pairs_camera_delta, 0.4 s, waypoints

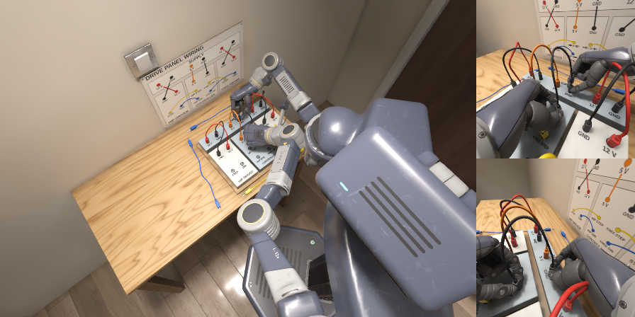R 6 -166 1091, -4 86 51, -100 -4 -2, 0, tips 16 38 123, 16 58 126, 7 45 63, -10 43 56, -22 42 51. L 57 -110 1060, -2 -12 99, 100 4 2, 0, tips 18 -40 123, 16 -60 125, 7 -45 63, -10 -43 56, -21 -42 51. Base. Camera 957, -3 -45 -89

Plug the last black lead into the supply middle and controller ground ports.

R: position x=+2 y=+6 z=+10 rotation rx=-0.1 ry=+0.5 rz=-0.4 grip=+1 thumb thumb_x=+6 thumb_y=+36 thumb_z=-20 index index_x=+9 index_y=-41 index_z=-27 middle middle_x=+0 middle_y=+0 middle_z=+0 ring ring_x=+0 ring_y=+1 ring_z=+0 little little_x=+0 little_y=-1 little_z=+1 | L: position x=+1 y=+9 z=+13 rotation rx=-1.0 ry=+0.4 rz=-0.3 thumb thumb_x=+3 thumb_y=-37 thumb_z=-23 index index_x=+9 index_y=+40 index_z=-25 middle middle_x=+0 middle_y=+0 middle_z=+0 ring ring_x=+0 ring_y=+1 ring_z=-1 little little_x=+0 little_y=+0 little_z=+0 | base forward=-1 left=+0 turn_left=+0.0
